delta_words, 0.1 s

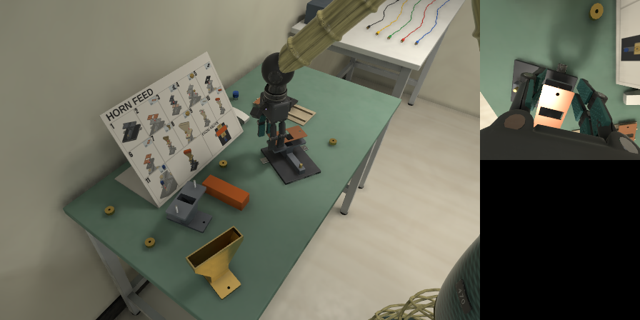R 104 682 790, 0 100 -1, -41 1 91, 57. Base. Camera 781, 1 70 71, 100 -1 0

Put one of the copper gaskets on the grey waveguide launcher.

R down 2 tipaway 0 close 11 B500500500
